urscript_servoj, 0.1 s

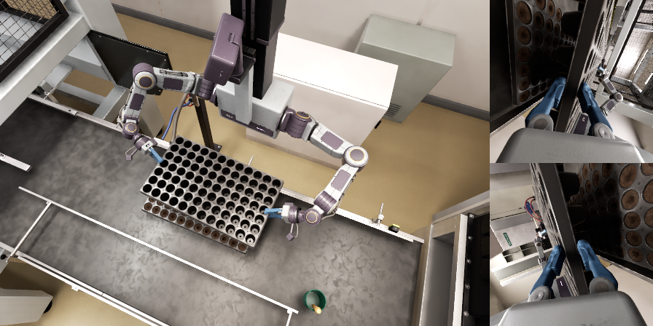R joints 138 43 -18 95 -65 -43 11, 403 -265 173, 24 89 -40, 0 -41 -91, 19. L joints 124 80 49 101 26 -51 -32, 403 262 171, 24 -88 -41, -1 -42 91, 17. Torso joints 505. Base. Camera 720 314 1266, -39 -20 -90, -45 89 0
servoj([2.4050, 0.7558, -0.3190, 1.6635, -1.1341, -0.7421, 0.1908]) # right
rq_move(187) # right
servoj([2.1572, 1.3941, 0.8523, 1.7659, 0.4480, -0.8882, -0.5664]) # left
rq_move(196) # left
set_torso([0.505])
set_base([0.000, 0.000, 0.0000])

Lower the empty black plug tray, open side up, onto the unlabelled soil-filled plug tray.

servoj([2.4089, 0.7559, -0.3277, 1.6708, -1.1362, -0.7410, 0.1828]) # right
rq_move(254) # right
servoj([2.1497, 1.4097, 0.8540, 1.7705, 0.4318, -0.8934, -0.5523]) # left
rq_move(254) # left
set_base([0.022, -0.018, 0.0581])
